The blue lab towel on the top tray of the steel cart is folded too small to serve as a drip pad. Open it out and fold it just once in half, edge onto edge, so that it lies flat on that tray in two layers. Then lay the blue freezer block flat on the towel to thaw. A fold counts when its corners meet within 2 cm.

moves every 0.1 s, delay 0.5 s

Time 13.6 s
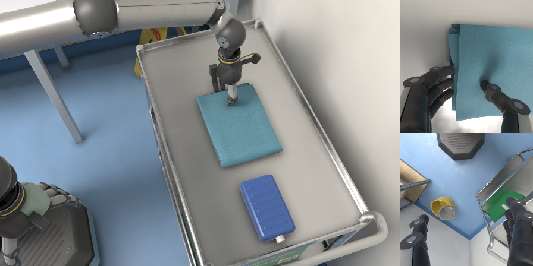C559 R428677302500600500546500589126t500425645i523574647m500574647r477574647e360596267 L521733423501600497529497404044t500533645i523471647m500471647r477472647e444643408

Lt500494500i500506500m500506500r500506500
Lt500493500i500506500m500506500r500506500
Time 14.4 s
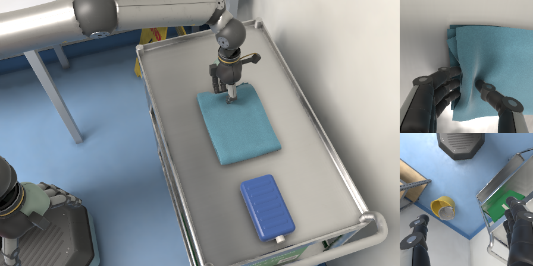C559 R428677302500600500546500589126t500425645i523574647m500574647r477574647e360596267 L521732423501600497529497404023t500523646i523483647m500482647r477483647e444643408

Lt500494499
Lt500494498i500503499m500504499r500504499
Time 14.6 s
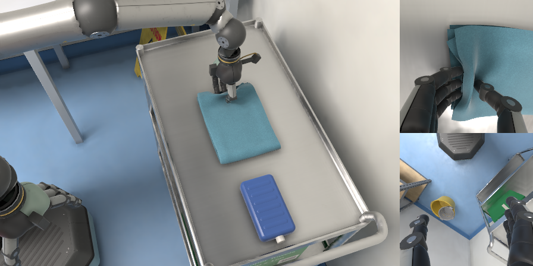C559 R428677302500600500546500589126t500425645i523574647m500574647r477574647e360596267 L521732423501600497529497404018t500521645i523486646m500485647r477486647e444643408

Lt500485494i500509497m500510497r500509497
Lt500478489i500513495m500514494r500513495
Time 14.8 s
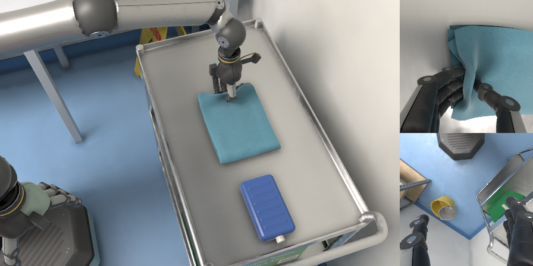C559 R428677302500600500546500589126t500425645i523574647m500574647r477574647e360596267 L521732423501600497529497405014t500518645i523488647m500487647r477488647e444643408

Lt500481491i500511496m500513495r500510496
Lt500486493i500507497m500511495
Lt500489495i500504498m500510496r500505498
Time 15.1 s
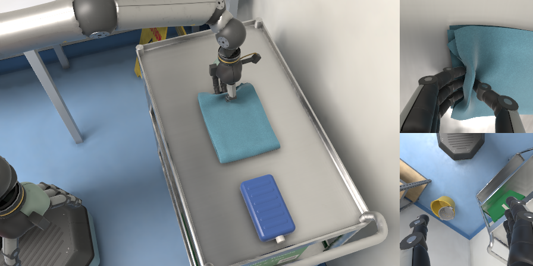C559 R428677302500600500546500589126t500425645i523574647m500574647r477574647e360596267 L521732423501600497529497404011t500517646i523489647m500488648r477489647e444643408

L497495501t500490496i500503499r500504499
L496486504t500491497i500502500m500509497
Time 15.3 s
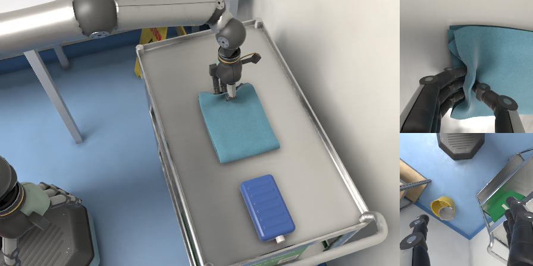C559 R428677302500600500546500589126t500425645i523574647m500574647r477574647e360596267 L521732423501600497529497404006t500513644i523492646m500489647r477493646e444643408

L496480505t500492497r500503499
L496479506t500493497m500508497
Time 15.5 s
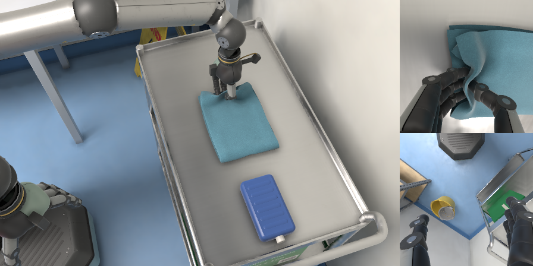C559 R428677302500600500546500589126t500425645i523574647m500574647r477574647e360596267 L521732423501600497529497404005t500511643i523496645m500489647r477495645e444643408

L496484504t500494498i500502499
L497492501t500495498i500501499m500507497r500502499
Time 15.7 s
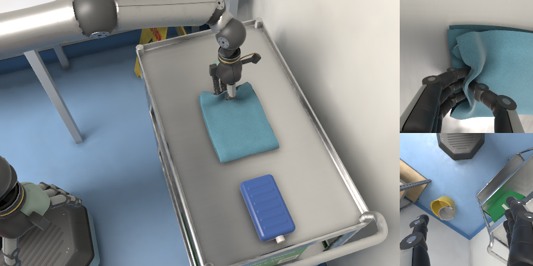C559 R428677302500600500546500589126t500425645i523574647m500574647r477574647e360596267 L521732423501600497529497404005t500511644i523496645m500489647r477495645e444643408

Lt500497499i500500499m500506498r500501500
Li500499500
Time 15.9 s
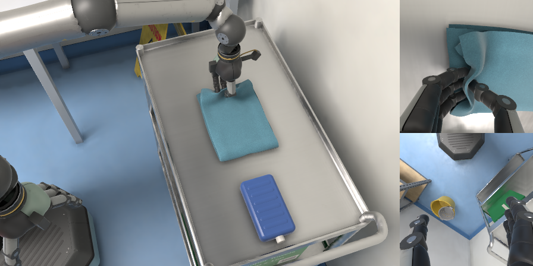C559 R428677302500600500546500589126t500425645i523574647m500574647r477574647e360596267 L520729424501600497530497405005t500511644i523495645m500489647r477495646e444641408

Lt500498499r500501500
hold
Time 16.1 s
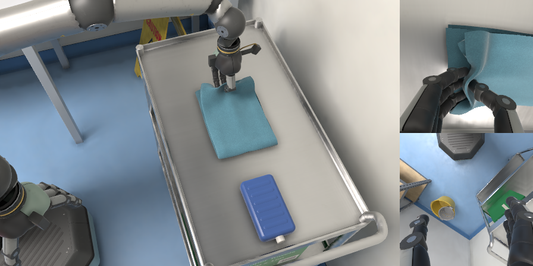C559 R428677302500600500546500589126t500425645i523574647m500574647r477574647e360596267 L520725426501600497529497404005t500512644i523496646m500489648r477495646e443638409

hold
Lm500505498r500501499
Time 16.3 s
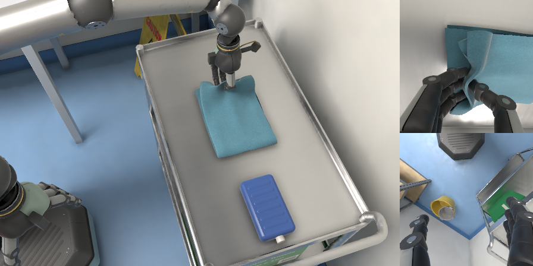C559 R428677302500600500546500589126t500425645i523574647m500574647r477574647e360596267 L520724426501600497529497404005t500512644i523495646m500489648r477494646e443637409

hold
L497498501t500496499i500501500
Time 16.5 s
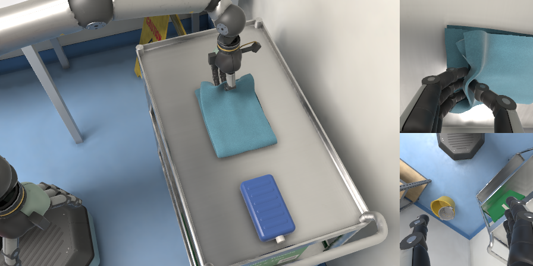C559 R428677302500600500546500589126t500425645i523574647m500574647r477574647e360596267 L520724426501600497529497404006t500512644i523494646m500489648r477494646e443637409

L494499511m500506498r500502499
L491499523t500495499
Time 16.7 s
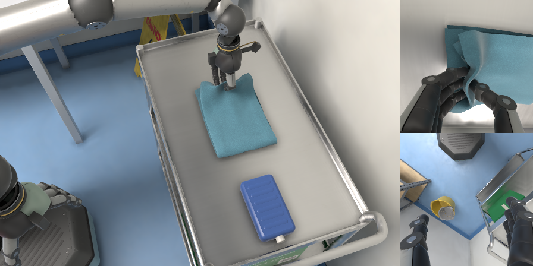C559 R428677302500600500546500589126t500425645i523574647m500574647r477574647e360596267 L520724426501600497529497404006t500513644i523494646m500489648r477494647e443637409

L487499533
L485499539t500496499
L483500543t500497499m500506498
